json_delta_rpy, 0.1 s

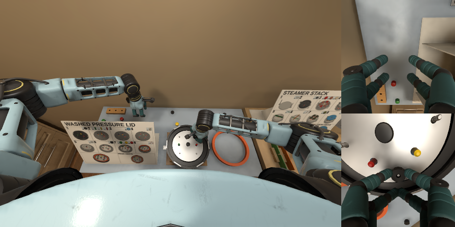R 338 -156 89, 4 -7 -100, 86 51 0, 17, tips 19 -16 130, 19 17 130, -19 5 126, -19 -5 126. L 460 172 156, 0 0 -100, -100 3 0, 34, tips 18 25 131, 19 -25 131, -19 -25 131, -19 25 131. Base. Head 0 60. Camera 121 2 729, 49 0 -87, 0 -100 0

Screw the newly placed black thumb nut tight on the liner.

{"right": {"position": {"x": -4.0, "y": 0.2, "z": 0.0}, "rotation": {"roll": -0.2, "pitch": -0.1, "yaw": -12.2}, "grip": 0.03, "thumb": {"thumb_x": 0.1, "thumb_y": -5.2, "thumb_z": 2.9}, "index": {"index_x": 0.0, "index_y": 7.7, "index_z": 6.1}, "middle": {"middle_x": 0.0, "middle_y": 4.5, "middle_z": 3.2}, "ring": {"ring_x": 0.0, "ring_y": -4.8, "ring_z": 3.2}}, "left": {"grip": 0.30}}
